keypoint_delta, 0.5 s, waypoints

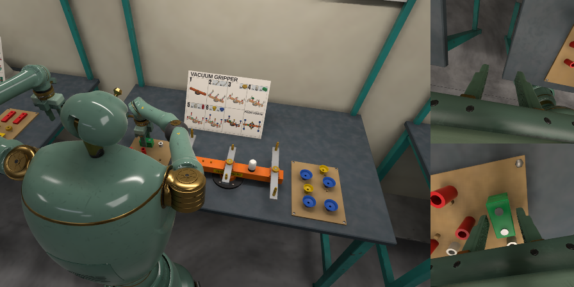R -315 979 951, 0 100 0, 14 0 99, 47. L -641 777 872, 0 100 0, 98 0 -18, 45. Base. Camera 1019, 2 72 69, 100 -3 0

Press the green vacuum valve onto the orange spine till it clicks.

R500500500504500525496500474 L500500501501499498501500498 B500500501
